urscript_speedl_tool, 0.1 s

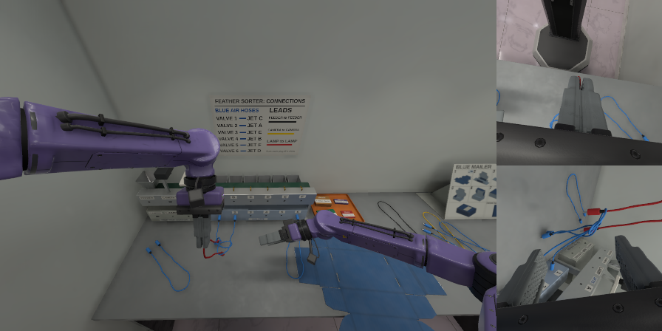R 67 581 302, -90 42 -4, -37 -84 -40, 81. L -104 375 196, 0 86 -50, -100 0 -1, 3. Base. Head 0 38. Camera 783, 0 62 79, 100 0 0

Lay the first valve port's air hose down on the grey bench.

speedl(in_tool([0.002, 0.002, 0.029, -0.29, -0.18, 0.51]), a=5) # right
rq_move(48) # right
speedl(in_tool([0.000, 0.000, 0.000, 0.00, 0.00, 0.00]), a=5) # left
rq_move(254) # left
set_base([0.000, 0.000, 0.00])
set_head([0.00, 0.00])
